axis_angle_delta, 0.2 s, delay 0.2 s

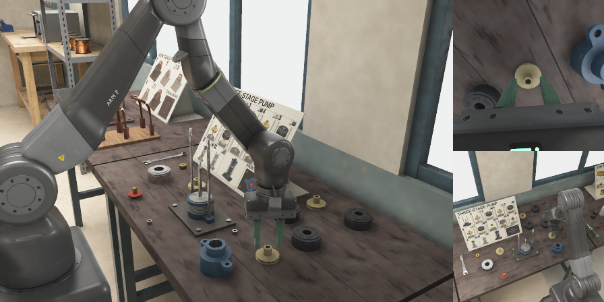R 542 -95 46, 0 0 -100, -91 43 0, 40. Base. Camera 32 -769 606, 47 80 -37, 86 -51 0

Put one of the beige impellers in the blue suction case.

position: 0.1 0.2 -1.2; rotation: 0.01 -0.05 -1.00 10.4; gripper: 3.7
base: 0.0 0.0 0.0
